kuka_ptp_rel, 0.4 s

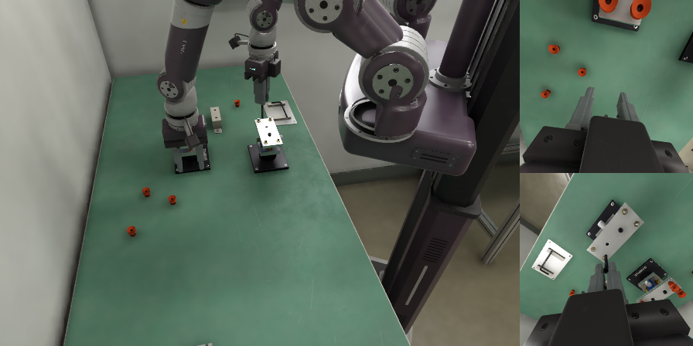R joints -28 25 27 107 -1 21 -143, 368 -26 1006, 1 0 -100, 14 99 0, 9. L joints 4 48 11 100 0 21 -64, 464 219 947, 0 0 -100, -86 -51 0, 40. Torso joints 832. Base. Camera 74 808 1554, 25 -69 -68, -94 -34 -1

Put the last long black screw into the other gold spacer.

R: PTP_REL {A1 -2.07, A2 -0.38, A3 1.43, A4 1.53, A5 0.48, A6 -2.79, A7 -11.21}
R: GRIP(0.0)
L: PTP_REL {A1 -0.01, A2 0.04, A3 -0.02, A4 -0.05, A5 -0.01, A6 0.04, A7 0.02}
